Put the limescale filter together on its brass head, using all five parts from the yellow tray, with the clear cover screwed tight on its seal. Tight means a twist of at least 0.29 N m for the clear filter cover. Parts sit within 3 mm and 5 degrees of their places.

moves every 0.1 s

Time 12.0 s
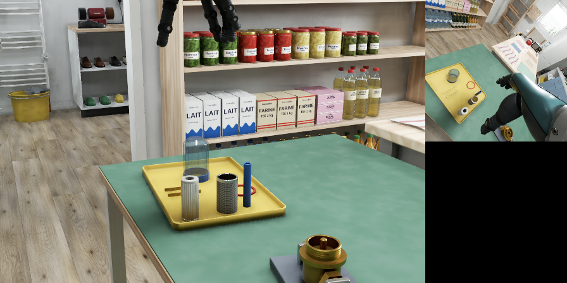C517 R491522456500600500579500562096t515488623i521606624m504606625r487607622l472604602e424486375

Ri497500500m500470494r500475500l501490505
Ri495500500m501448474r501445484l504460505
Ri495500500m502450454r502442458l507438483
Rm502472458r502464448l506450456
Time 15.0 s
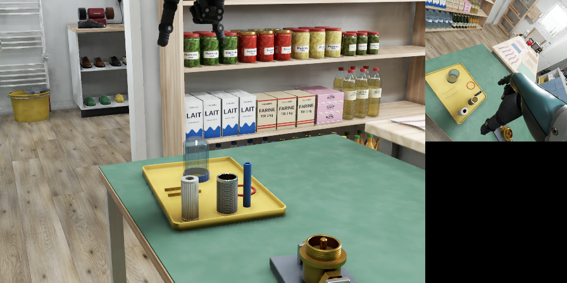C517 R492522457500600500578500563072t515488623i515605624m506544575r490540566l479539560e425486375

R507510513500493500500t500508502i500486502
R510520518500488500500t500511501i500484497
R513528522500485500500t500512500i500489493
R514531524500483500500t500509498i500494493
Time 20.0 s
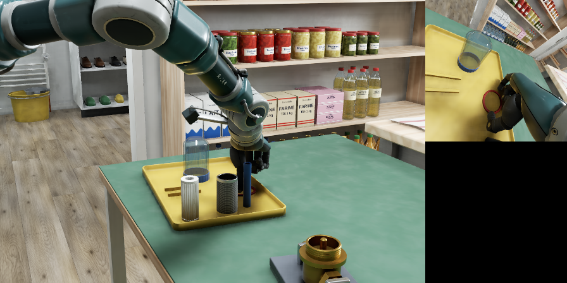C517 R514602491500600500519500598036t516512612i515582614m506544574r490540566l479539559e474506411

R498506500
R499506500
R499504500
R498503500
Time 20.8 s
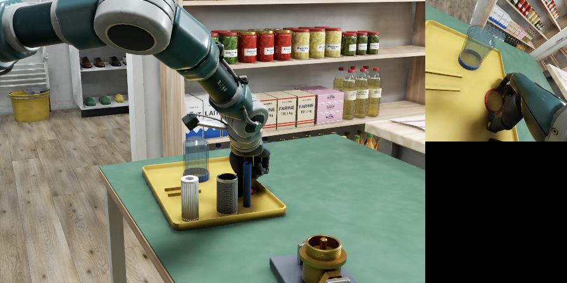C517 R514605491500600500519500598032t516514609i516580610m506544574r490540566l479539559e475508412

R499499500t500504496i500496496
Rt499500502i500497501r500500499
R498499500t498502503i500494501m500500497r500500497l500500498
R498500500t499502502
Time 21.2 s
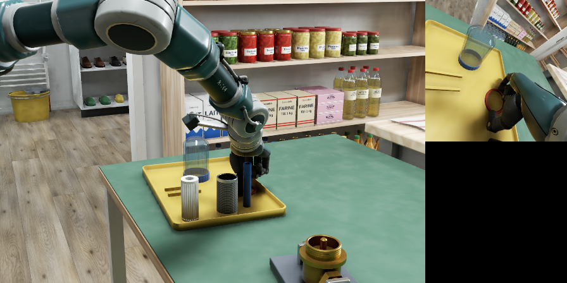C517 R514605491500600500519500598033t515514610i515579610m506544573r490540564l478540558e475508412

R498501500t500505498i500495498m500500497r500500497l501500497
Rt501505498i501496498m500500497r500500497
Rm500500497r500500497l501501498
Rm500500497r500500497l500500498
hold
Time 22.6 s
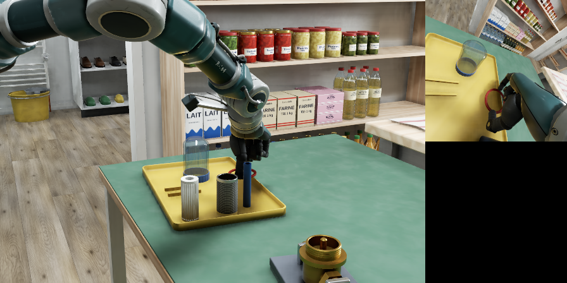C517 R514596491500600500519500598033t516514609i516580609m506545564r490541558l478541552e472503409

R502455486500507500500e484483481
R506461474500511500500
R509471464500515501500e478492473
R510480457500518501500
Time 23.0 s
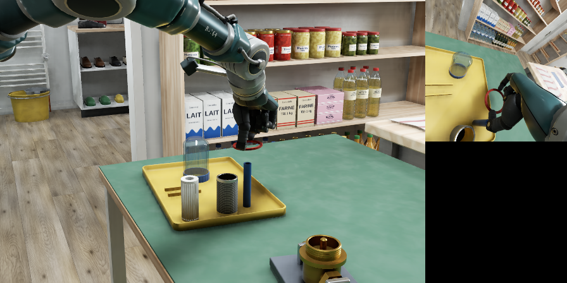C517 R517577481500600501534500594033t516514609i516580609m506545564r490542557l478541552e463497398

R510487452499518500500
R510494450499518500500e476494478
R511499450499519500500
R512501451499519500500
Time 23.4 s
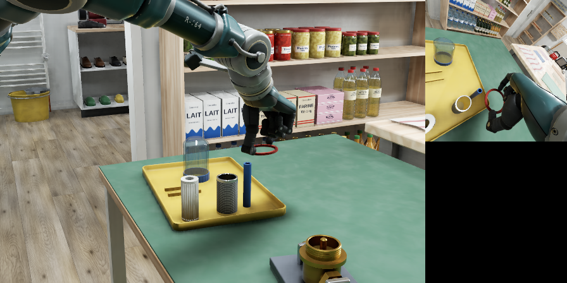C517 R522574460500600501558499581033t516514609i516580609m506545564r490542557l478541552e453494389

R512502452499518500500e485486493
R512502452499518500500
R512501452499519500500
R511502452499519500500
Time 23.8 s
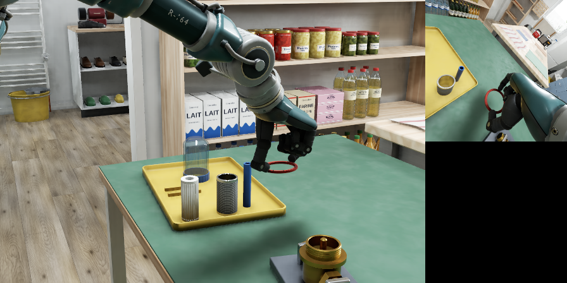C517 R527575439499600501578500563033t516514609i516580609m506545564r490542557l478541552e446488386

R510502451499518500500
R510503452500518499500e495494500
R510504454500518499500
R509506456499518500500
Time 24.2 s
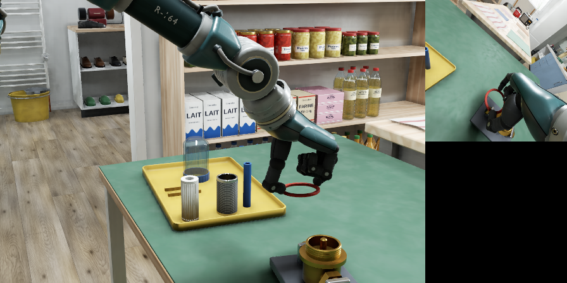C517 R532576418500600501592500539033t516514609i516579609m506545564r490542557l478541552e444484386

R510508457499518500500
R509510461499515500500
R505513470499511500500
R502513481500507499500
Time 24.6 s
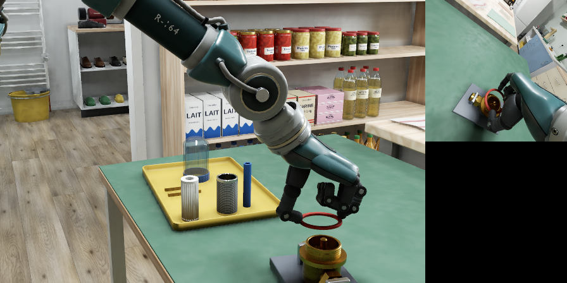C517 R536580403499600501598500520033t516514609i516579609m506545564r490542557l478541552e445485387

R500511491
R499507497499501500500
hold
hold
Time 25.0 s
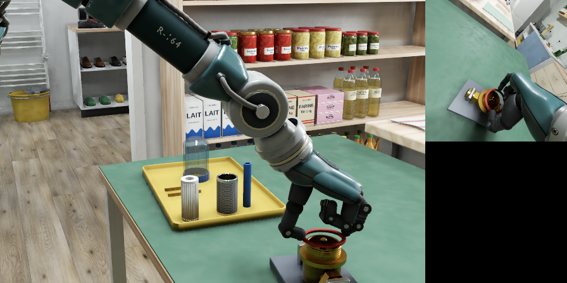C517 R536585399500600500599500515033t516514609i516579609m506545564r490542557l478541552e447487387

hold
hold
R499500501
hold
hold
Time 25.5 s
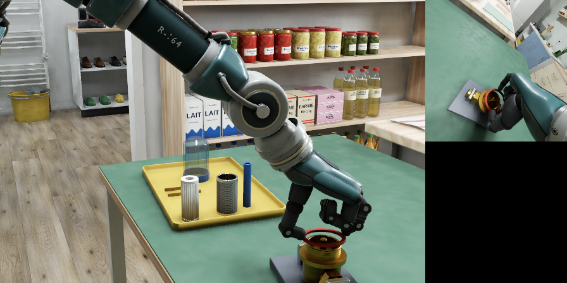C517 R537585399500600500599500515033t516514609i516579609m506545564r490542557l478541552e447487387

hold
hold
R498498501503500500500
R499497502505500501500
R500497502505500502500
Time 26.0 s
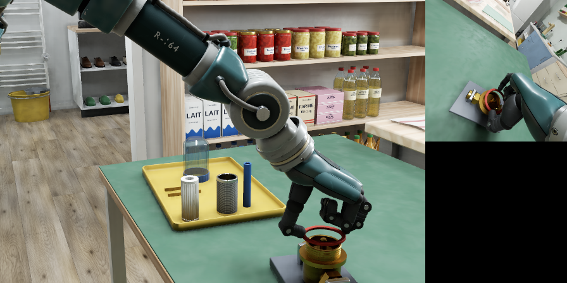C517 R537584400499600505599501515033t516514609i516579609m506545564r490542557l478541552e445489385

R500498502504500502500
R499498502503500501500
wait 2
R499499500
hold
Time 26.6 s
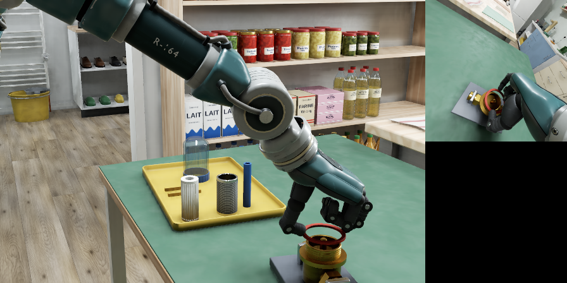C517 R537584400497600508599502515033t516514609i516579609m506545564r490542557l478541552e444492383

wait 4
R499500500
R499502500
R499504501
R498504501
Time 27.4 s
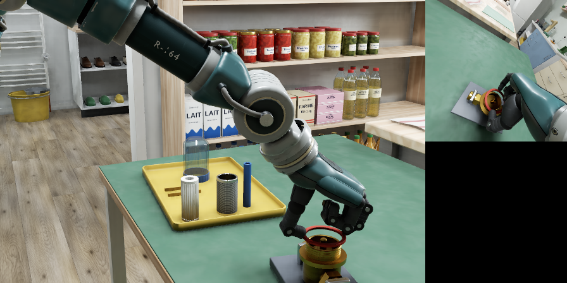C517 R537585400497600508599502515033t516514609i516579609m506545564r490542557l478541552e445493383

R498503501
hold
hold
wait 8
R500500501
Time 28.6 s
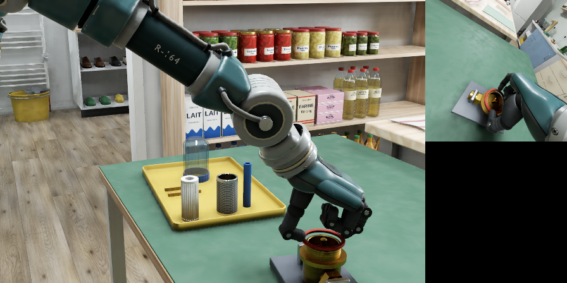C517 R537586400497600508599502515033t516514609i516579609m506545564r490542557l478541552e445493383

R500501501
R499502501
R498503501
hold
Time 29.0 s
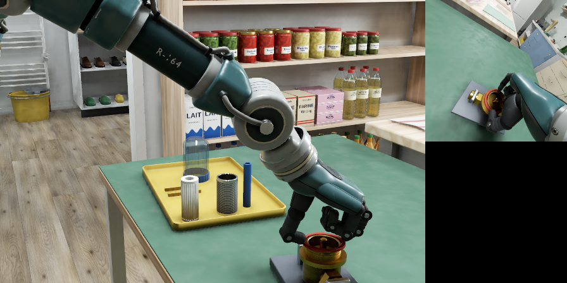C517 R537587401497600508599502515033t516514609i516580609m506545564r490542557l478541552e445494383

hold
hold
hold
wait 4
R499500500
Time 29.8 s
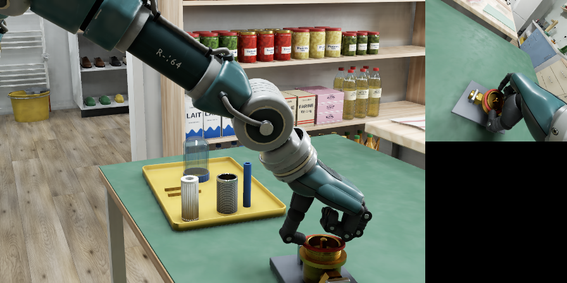C517 R537587401497600508599502515033t516514609i516579609m506545564r490542557l478541552e446494383

R499500499
R499500499
R499502499
R498504500
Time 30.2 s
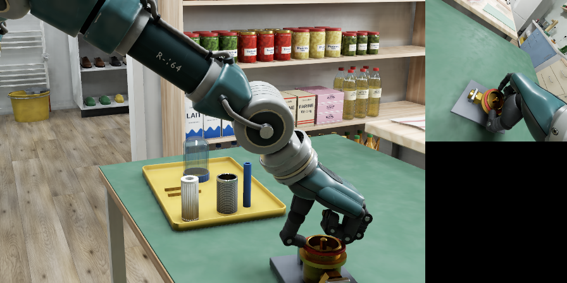C517 R537588400497600508599502515033t516514609i516579609m506545564r490542557l478541552e446494382

R498504500
R498504501
R498504501
R498503501
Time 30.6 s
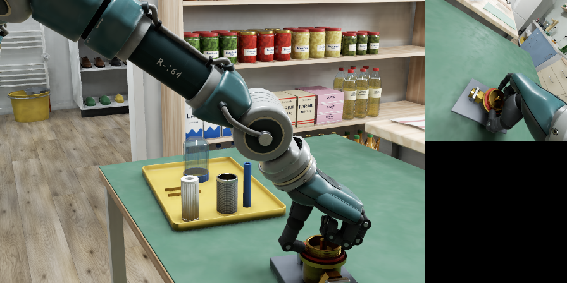C517 R537590400497600508599502515033t516514609i516579609m506545564r490542557l478541552e446495382

hold
R499500501
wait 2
Rt500503500i500497500
Rt500501500i500499500
R499499501t500499501i500501501
R499497500t500498502i500502503
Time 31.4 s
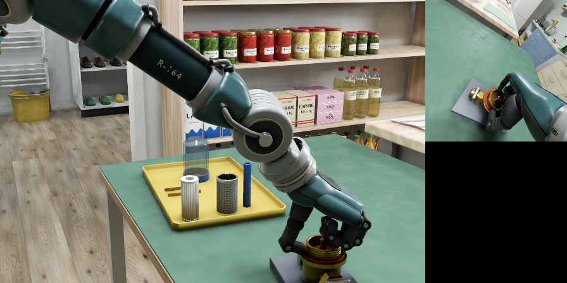C517 R537591400497600508599502515034t516514609i516580610m506545564r490542557l478541552e446496382

R498493500t499497504i499503504
R498488500t500496506i500504506m500499502r500499502l500500501
R498480500t500497504i500503504m500499505r500499504l501498503e496491501
R498473499m500500506l501498503
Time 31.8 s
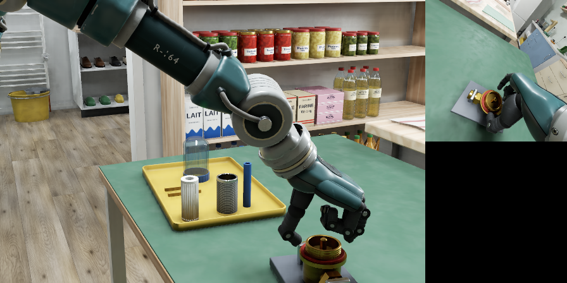C517 R536584400497600508599502515040t516509615i515585616m506544568r490541560l479540554e445493383

R498472500m500500506l501498503
R498476501t499500500m500499505r500500502l500499503
R499483501l500500502
R499489502m500500502r500500502l500500502
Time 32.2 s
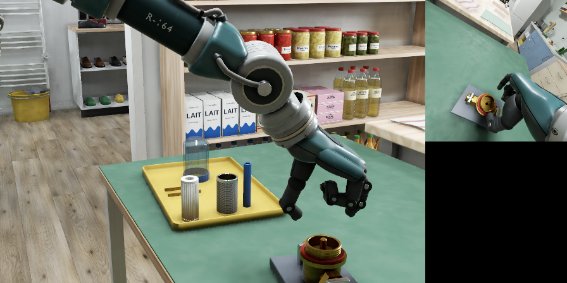C517 R536576400497600508599502515040t515509615i515585616m506543573r490541562l479538557e442488383

R499494501r500500502
Rr500500502l500500502
Rr500500502
hold
Ri500500501r500499501
Rt501498502i500503503m500500504
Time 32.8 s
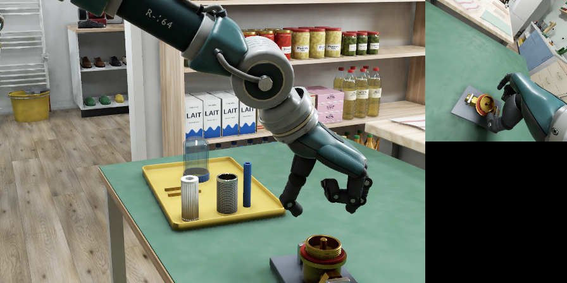C517 R536575400497600508599502515040t515509615i515585616m506544574r490541566l478539560e441487383

Rt503492507i502510508m499502521
Rt498485508i504513508m498522542
Rt498484505i505516504m500555544
Rt499488501i506509501m501553527
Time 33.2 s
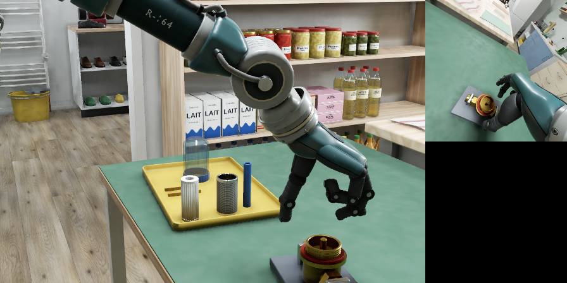C517 R536575400497600508599502515085t514492624i520604625m505580624r490540566l478539560e441487383

Rt502494500i505505500m502534508
Rt501497499m501516499
Rt500499500
R499499501m500505499
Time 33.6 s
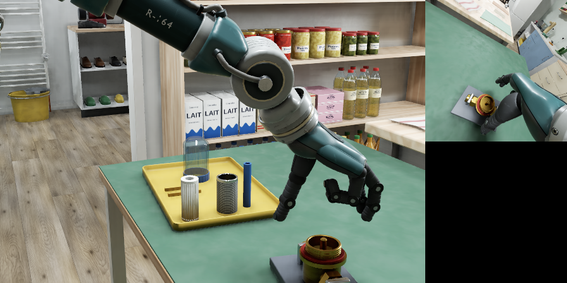C517 R536575400497600508599502515096t515488623i524605624m506605625r490540566l478539560e441487383

R498496505500499499500
R496493510500496499500t500505501i500493501m500497500
R493492518499490499500t500510501i500488501m500490500
R491493526499485499500t500515501i500485501m500488500
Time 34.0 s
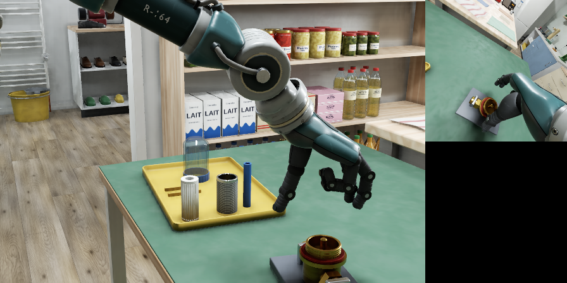C517 R535572406498600507597501525088t515494624i524595625m506599625r490540566l478539560e440487382

R490495532500482499500i500488500m500488500e499511494
R490496533500482499500i500488500m500488500
R489498534499482499500i500488500m500488500
R489499534499481499500t500501498i500488500m500488500
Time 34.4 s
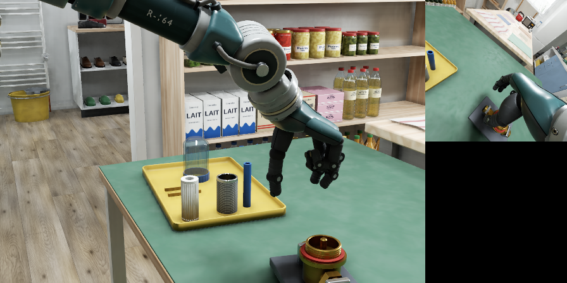C517 R531571420497600505587500550062t515504625i524579625m506584625r490540566l478539560e440490381

R488500534500481499500t500507500i500490500m500488500
R488500533500482499500t500512500i500495500m500490500
R488501533500482499500t500512500i500497500m500495500
R488502534500482500500t500511500m500497500
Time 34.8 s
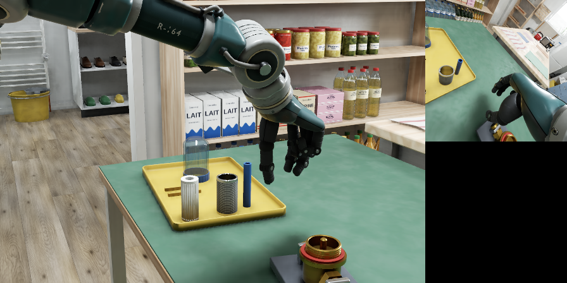C517 R526572434497600504569499572041t515517625i524572625m506573625r490540566l478539560e442496379

R489501534500482499500t500501500i500497500m500497500e512518502
R489500533499481499500t500504499i499496499m500495499r500500497l501501498
R489500533499481499500t500503500i500501500m501500500r501500500l500501500
R489500534500482499500t500505500i499500500m500499500
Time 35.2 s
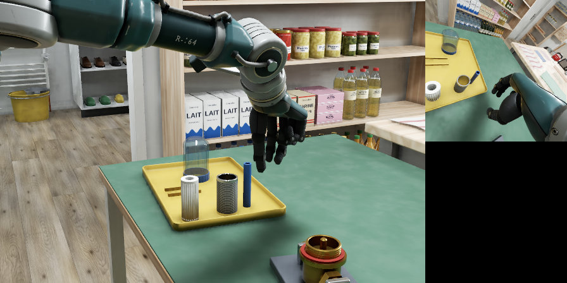C517 R522572448498600502547499588033t515521624i524570625m507570625r490540565l479539559e447504380

R489500534500482499500t500502500i500502500m500502500r500500502l500500501
R490500534500482499500i500501500
R490502533500482499500m500502500
R490504531500482499500
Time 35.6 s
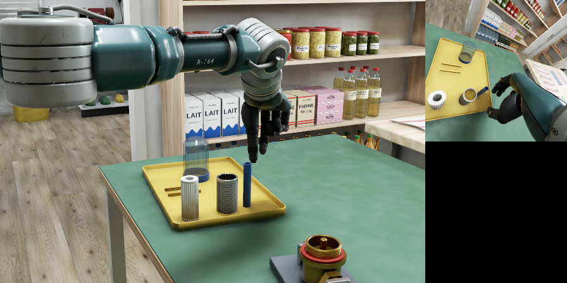C517 R518573462499600501521499598033t516523624i523571625m506571625r490540566l479539560e454521383

R491505528499483499500
R491505525499485499500
R493504519500490500500
R495503511500496500500
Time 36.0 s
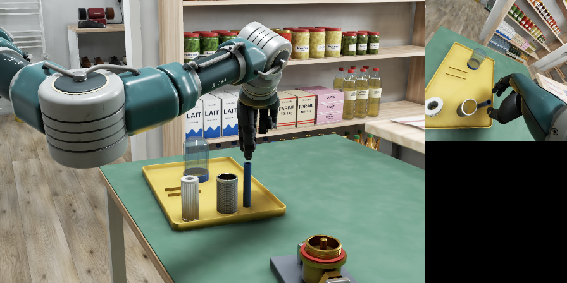C517 R516576472499600500503500600034t516523624i523571625m506572625r490540566l479539560e460539391

R497502504500499500500
hold
hold
hold
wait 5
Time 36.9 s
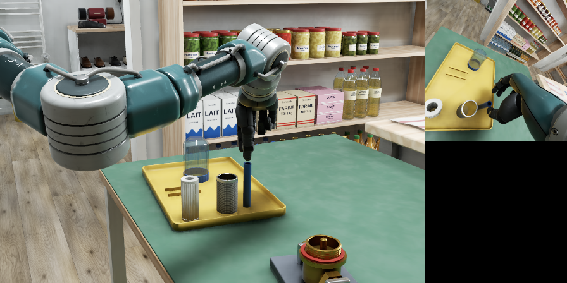C517 R515576472499600500503500600034t516523624i523571625m506572625r490540566l479539560e461540391

R499504499
R499510498
R499517497
R499520498t499502500i500498500m500498500
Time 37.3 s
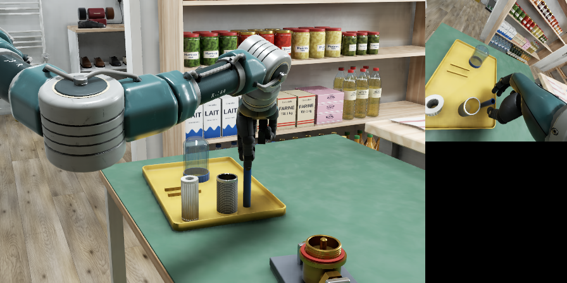C517 R515582471499600500503500600033t515523624i523571625m506572625r490540566l479539560e460540391

R498518500t499504500i500496500m500496500
R498512501t500504500i500496500m500496500
R499505500t500504500i500496500m500496500
Rt500504500i500496500m500496500
